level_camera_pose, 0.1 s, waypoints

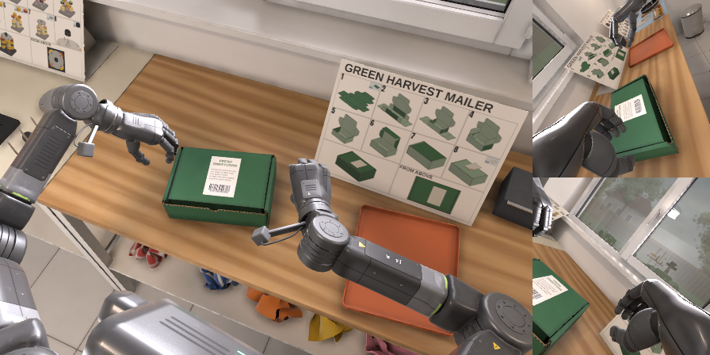R 43 766 503, -5 85 53, -7 -53 84, 18, tips 15 30 125, 21 63 125, 4 63 125, -12 64 121, -27 66 109. L -272 789 594, 4 100 2, -99 5 -14, 36, tips 15 -21 125, 21 -72 125, 4 -72 126, -12 -72 122, -27 -75 109. Base. Camera 1728, -2 83 56, 100 3 0
R511691376495585553493447584018t500500500i500500500m500500500r500500500l500500500 L432697399504600502401505486036t500500500i500500500m500500500r500500500l500500500 B500500500

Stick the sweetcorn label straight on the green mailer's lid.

R511692376495585553493447585018i499502500m500500499 L421694399510599505410512458036t500500499
